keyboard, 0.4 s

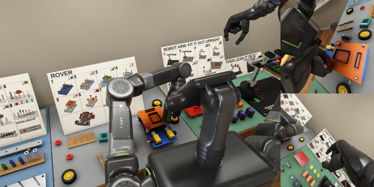R 387 348 768, 0 100 0, -67 0 74, 17, tips 15 24 124, 15 69 126, 7 44 74, -10 40 66, -21 40 59. L 129 654 611, 1 100 -1, 32 0 95, 18, tips 16 -29 125, 24 -62 125, 6 -62 125, -10 -43 56, -22 -41 51. Base. Camera 758, 0 64 77, 100 0 0

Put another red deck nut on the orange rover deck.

L> e4 x15
